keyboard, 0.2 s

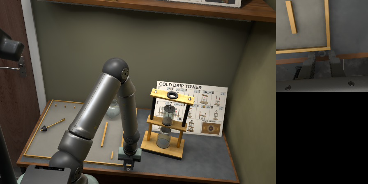R 45 1108 876, 0 100 0, 100 0 -5, 25. Base. Camera 1910, 5 59 81, 100 -8 0

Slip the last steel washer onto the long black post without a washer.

> f1
